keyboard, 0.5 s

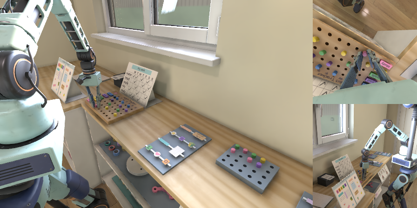R -355 477 897, 0 100 1, -100 0 8, 23. Base. Camera 1281, -1 48 88, 100 2 0

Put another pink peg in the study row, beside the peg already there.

> d39 r47 s22 e4
